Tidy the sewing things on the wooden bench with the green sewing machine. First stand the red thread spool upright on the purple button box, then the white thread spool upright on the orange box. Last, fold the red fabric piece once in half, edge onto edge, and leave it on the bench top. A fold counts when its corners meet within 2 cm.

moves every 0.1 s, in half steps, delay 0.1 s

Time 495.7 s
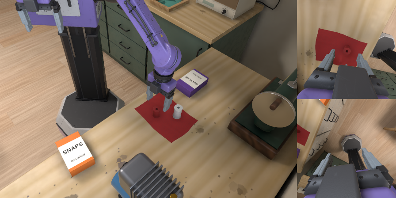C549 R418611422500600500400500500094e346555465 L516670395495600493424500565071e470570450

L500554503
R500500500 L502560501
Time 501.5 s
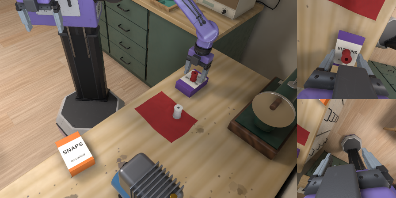C549 R418611422500600500400500500094e345555465 L557673440494600493424500565069e498566465

R435498501 L479436463484500512500
R431498500 L467454434487500512500
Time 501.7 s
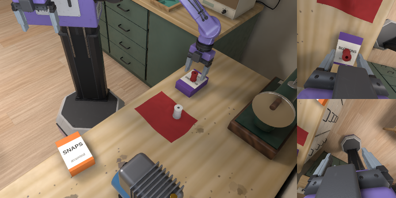C549 R414611422500600500400500500094e341554466 L556668438491599489424500565069e498563468

R436500500 L457480409488500511500e492506488
R450502499 L454500395492500509500e490518472
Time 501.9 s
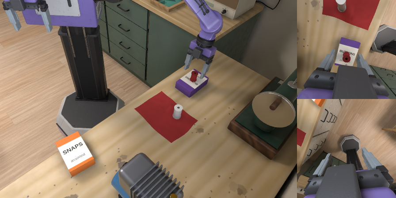C549 R405611423500600500400500500094e333554468 L552662431486598484424500564069e497562469

R464502498 L452508391491500508500e491522468
R482500500 L452510394491500508500
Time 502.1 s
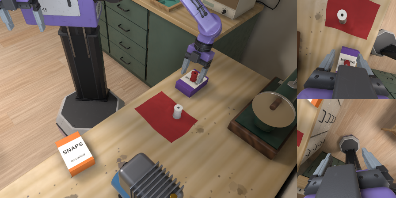C549 R401611423500600500400500500094e330554469 L548663421484597481424500565069e496564466

L452508397491500508500
L457506406492500506500
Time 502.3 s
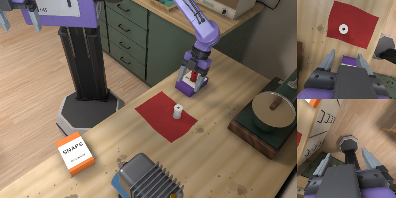C549 R399611422500600500400500500094e329554469 L543664411481596478424500565069e496566463

L464506417493500505500
L472506435495500503500
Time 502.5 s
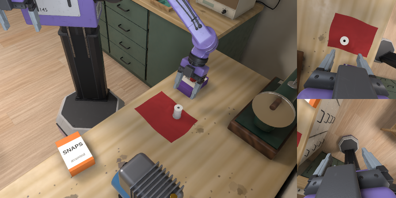C549 R399611423500600500400500500094e329554469 L539664402479595476424499565069e496569460

L479504455495500503500
L489502477
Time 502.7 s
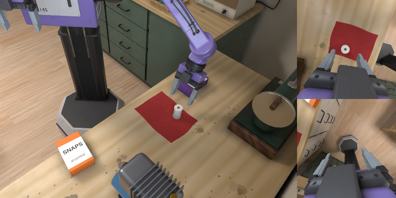C549 R399611422500600500400500500094e329554469 L537665396478594475424500565069e495571459

hold
hold
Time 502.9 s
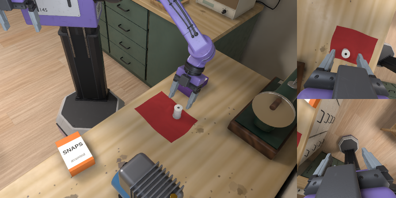C549 R399611422500600500400500500094e329554469 L536665395478594474424500565069e496571459

hold
hold
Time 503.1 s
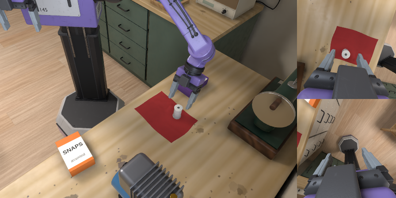C549 R399611423500600500400500500094e329554469 L536665395478594474424500565069e496571459

L500518500e498510490
L500538500
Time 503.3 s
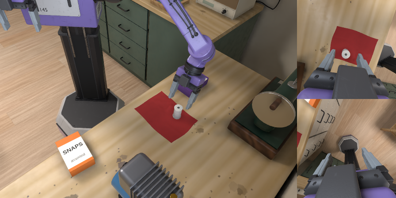C549 R399611423500600500400500500094e329554469 L536665395478594474424500565069e496571459

L502556501
L502564501
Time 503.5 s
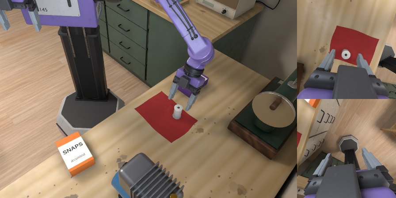C549 R399611423500600500400500500094e329554469 L536668395478594474424500565069e496573457

L500558503
L499544502
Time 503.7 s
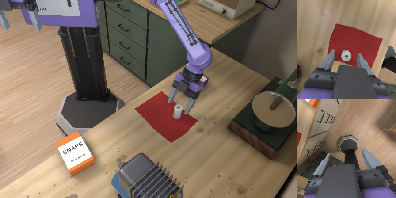C549 R399611423500600500400500500094e329554469 L536674395478594474424500565069e497576456

L499524502
L500510500
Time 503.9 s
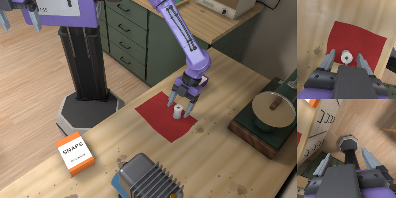C549 R399611423500600500400500500094e329554469 L536679395478594474424500565069e498578455

hold
hold
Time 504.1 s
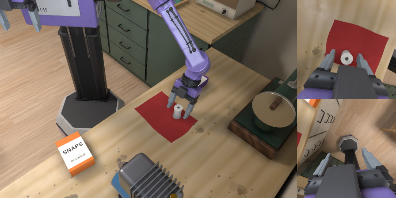C549 R399611423500600500400500500094e329554469 L536680395478594474424500565069e499579455

hold
L499500502500500500460
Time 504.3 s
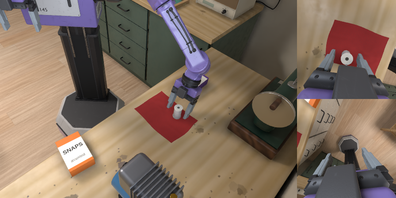C549 R399611423500600500400500500094e329554469 L536680395478594474424500565069e499579455

L499500502500500500460
L500498500500500500460
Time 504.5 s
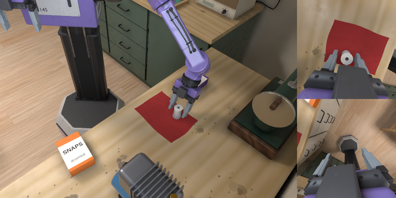C549 R399611423500600500400500500094e329554469 L536680395478594474424500565033e499579455

L500498500500500500490
L500500500500500500490
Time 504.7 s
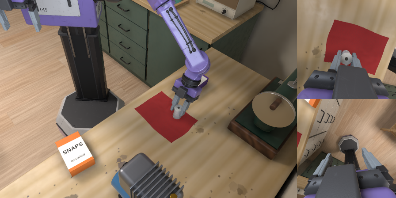C549 R399611423500600500400500500094e329554469 L536680395478594474424500565032e499579455

L500500500500500500490
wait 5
L500484500
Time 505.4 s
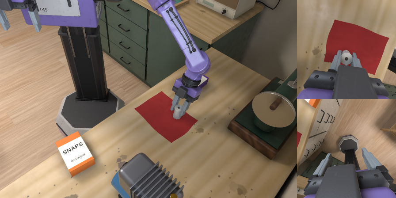C549 R399611423500600500400500500094e329554469 L536680395478594474424500565032e499579455

L500468500
L500452500
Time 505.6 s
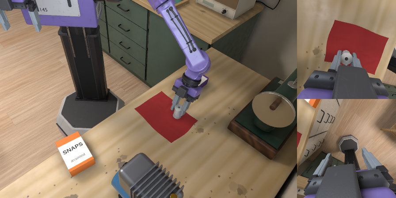C549 R399611423500600500400500500094e329554469 L536679395478594474424500565032e499578455

L499446502e482474508
L499450502
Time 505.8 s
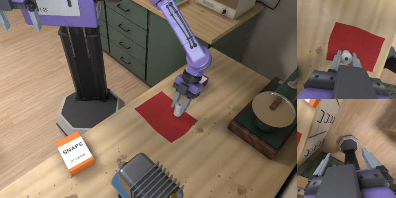C549 R399611423500600500400500500094e329554469 L536674395478594474424500565032e498576456

L499462502
L500480500
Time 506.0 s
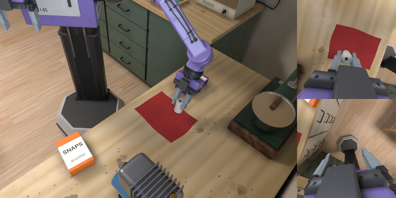C549 R399611423500600500400500500094e329554469 L536669395478594474424500565032e496573457

L500492500
hold
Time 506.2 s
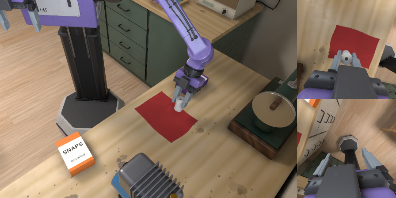C549 R399611423500600500400500500094e329554469 L536668395478594474424500565032e496572458

hold
hold
L484498491
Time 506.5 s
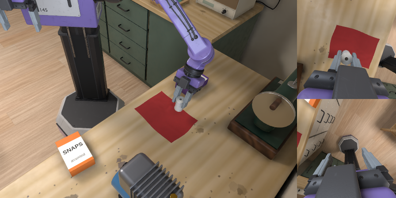C549 R399611423500600500400500500094e329554469 L536668395478594474424500565032e495572458

L465498482
L440496468
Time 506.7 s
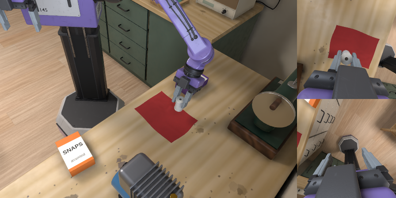C549 R399611423500600500400500500094e329554469 L535668395478594474424500565032e495572458

L422494458
L406492452
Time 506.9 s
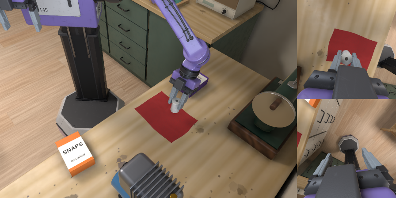C549 R399611423500600500400500500094e329554469 L529667391478594474424500565032e490571456

L399492448e438492480
L395492447
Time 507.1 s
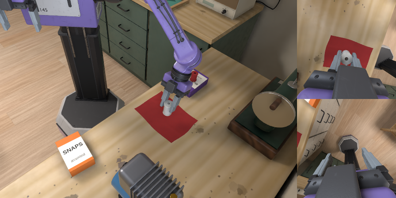C549 R399611423500600500400500500094e329554469 L520667386478594474424500565032e485570454

L395494447
L394494444
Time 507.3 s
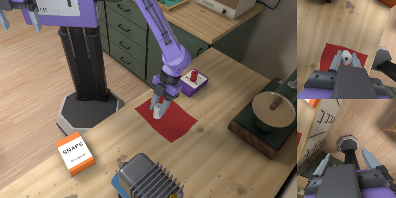C549 R399611423500600500400500500094e329554469 L510666381478594474424500565032e479570453

L394494444
L396492446e439512484
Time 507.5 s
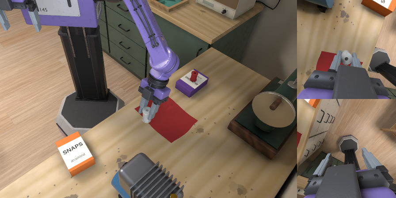C549 R399611423500600500400500500094e329554469 L500666376478594474424500565032e474570451

L395492447e439514484
L395492447e442518484
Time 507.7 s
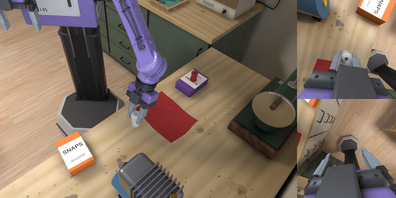C549 R399611423500600500400500500094e329554469 L490665371478594474424500565032e468571450

L394494444e448524483
L394494444
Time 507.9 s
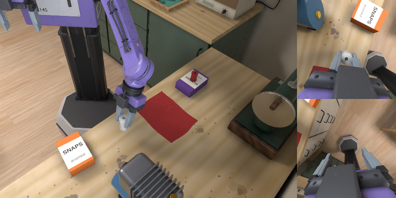C549 R399611423500600500400500500094e329554469 L480664366478594474424500565032e463574448

L396494446
L396492446
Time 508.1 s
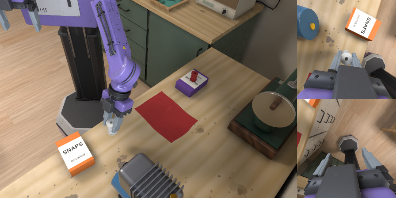C549 R399611423500600500400500500094e329554469 L470664361478594474424500565032e458576447

L397494447
L402502451
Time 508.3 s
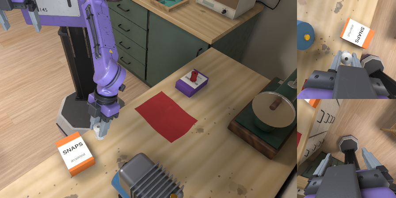C549 R399611423500600500400500500094e329554469 L460663356478594474424500565032e455580445

L414514456
L437524466
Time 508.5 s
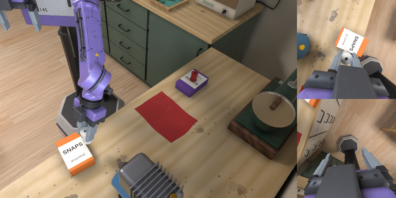C549 R399611423500600500400500500094e329554469 L451664351478594474424500565032e452585443

L459530477
L481532488
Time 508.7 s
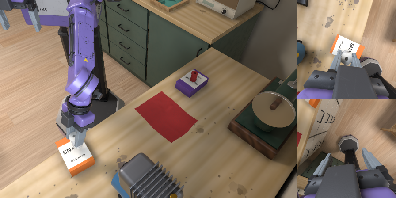C549 R399611423500600500400500500094e329554469 L445666348478594474424500565032e451590442

L493528496
L500518500
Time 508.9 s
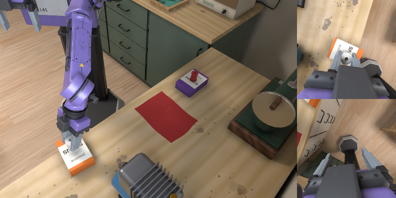C549 R399611423500600500400500500094e329554469 L443669347478594474424500565032e451592441

L500506500
hold
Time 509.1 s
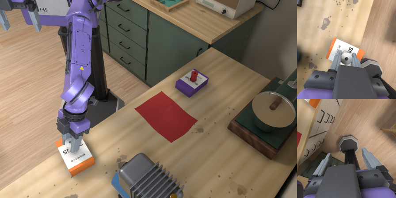C549 R399611423500600500400500500094e329554469 L443671347478594474424500565032e451592441

hold
L500500500500500500537
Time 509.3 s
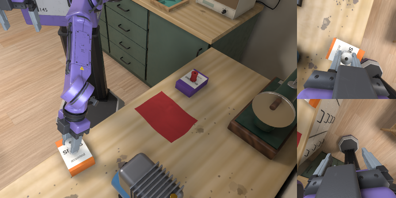C549 R399611423500600500400500500094e329554469 L443671347478594474424500565032e451592441

hold
hold
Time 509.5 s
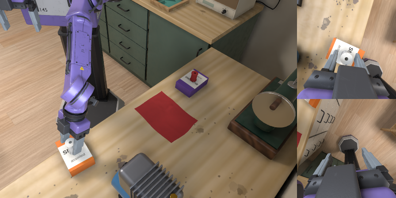C549 R399611423500600500400500500094e329554469 L443671347478594474424500565069e451592441

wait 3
L502480501503500497500
L505462504508502494500
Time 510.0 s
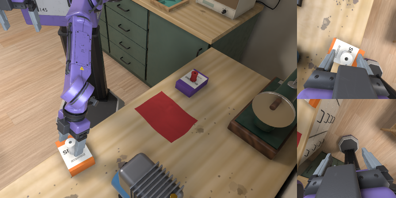C549 R399611423500600500400500500094e329554469 L443671347478594474424500565069e451592441

L517444517512506489500e495482509
L534446538515506486493
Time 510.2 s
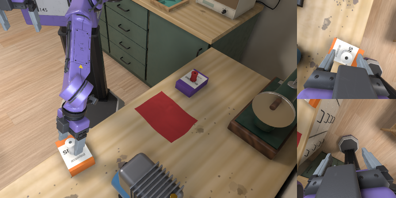C549 R399611423500600500400500500094e329554469 L444667347479595475424500565069e451591441

L553468558512506489500
L570498575511504491493
